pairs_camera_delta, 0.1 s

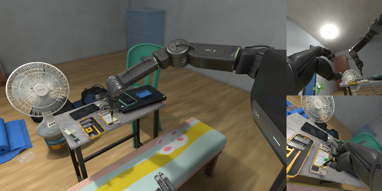R -161 61 890, -1 85 53, -36 -50 79, 6, tips 13 30 104, 20 48 105, 5 49 105, -8 36 46, -19 35 42. L 60 262 529, -43 -28 86, 43 77 47, 41, tips 12 -13 105, 20 -66 106, 5 -66 105, -8 -34 55, -18 -33 50. Camera 602, 0 -87 -50

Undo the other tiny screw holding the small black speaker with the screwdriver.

R: position x=+0 y=+3 z=+2 grip=-6 thumb thumb_x=+2 thumb_y=+13 thumb_z=-5 index index_x=-2 index_y=-7 index_z=-2 middle middle_x=+0 middle_y=-7 middle_z=-3 ring ring_x=+0 ring_y=-1 ring_z=+1 little little_x=+0 little_y=+0 little_z=+0 | L: position x=+0 y=+0 z=+0 rotation rx=-0.1 ry=+0.0 rz=+0.0 thumb thumb_x=+0 thumb_y=+0 thumb_z=+0 ring ring_x=+0 ring_y=+0 ring_z=+0 little little_x=+0 little_y=+0 little_z=-1
